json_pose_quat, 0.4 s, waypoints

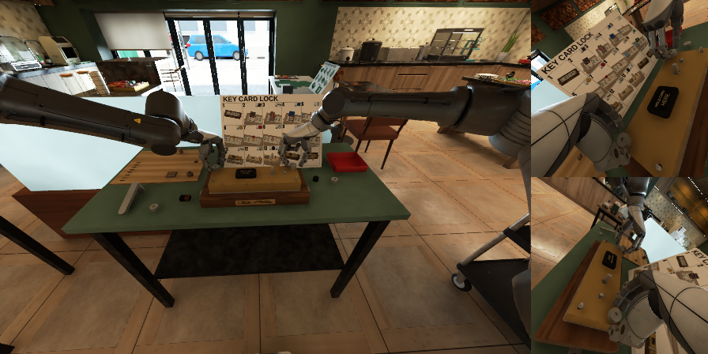R 659 -136 100, 1 -1 -100, 29 96 -1, 32, tips 15 26 134, 26 75 135, 7 75 136, -11 43 71. L 660 139 100, -2 0 -100, -86 51 2, 34, tips 15 -26 134, 25 -76 135, 6 -76 136, -11 -43 71. Base. Camera 142 -6 444, 79 -4 -62, -6 -100 0
{"right": {"position": [0.659, -0.136, 0.100], "rotation": [0.006, 0.146, 0.989, -0.004], "gripper": 0.032, "thumb": [0.015, 0.026, 0.134], "index": [0.026, 0.075, 0.135], "middle": [0.007, 0.075, 0.136], "ring": [-0.011, 0.043, 0.071]}, "left": {"position": [0.660, 0.139, 0.100], "rotation": [0.007, 0.496, -0.869, -0.005], "gripper": 0.034, "thumb": [0.015, -0.026, 0.134], "index": [0.025, -0.076, 0.135], "middle": [0.006, -0.076, 0.136], "ring": [-0.011, -0.043, 0.071]}, "base": [0.000, 0.000, 0.000]}

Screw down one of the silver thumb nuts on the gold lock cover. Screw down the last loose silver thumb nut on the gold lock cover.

{"right": {"position": [0.658, -0.133, 0.099], "rotation": [0.003, -0.223, 0.975, -0.002], "thumb": [0.014, 0.025, 0.134], "index": [0.026, 0.074, 0.135]}, "left": {"position": [0.661, 0.139, 0.099], "rotation": [0.002, 0.775, -0.632, -0.002], "ring": [-0.011, -0.043, 0.070]}}
